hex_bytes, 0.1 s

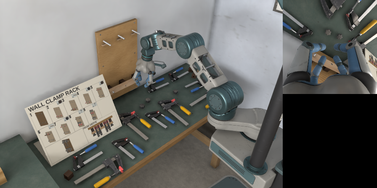R 13 963 1361, -12 99 7, -83 -6 -56, 41, tips 0 -30 157, 30 0 157, 0 30 157, -30 0 157. Base. Camera 1119, 0 61 79, 100 0 0

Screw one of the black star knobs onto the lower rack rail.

81D7E082C822829730BDC800800800800800800800800800800800800800800800
